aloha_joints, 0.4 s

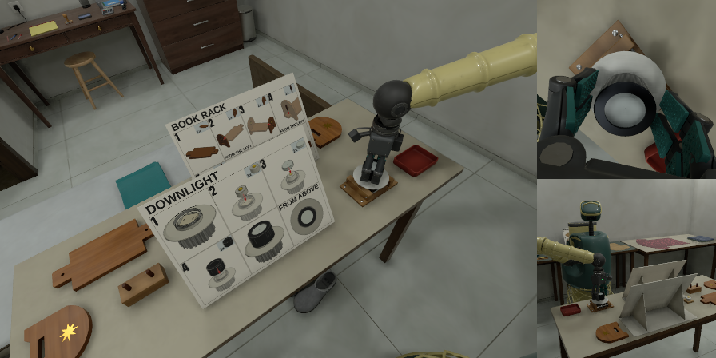R joints 134 49 49 117 -67 -74 -153, 648 -238 80, 0 1 -100, 46 -89 0, 74. Torso joints 405. Camera 385 289 680, 56 -35 -75, -62 -78 -11
[2.338, 0.859, 0.859, 2.035, -1.174, -1.294, -2.670, 0.66, 0.405]

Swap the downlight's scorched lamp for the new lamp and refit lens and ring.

[2.338, 0.856, 0.859, 2.036, -1.172, -1.293, -2.665, 0.66, 0.405]
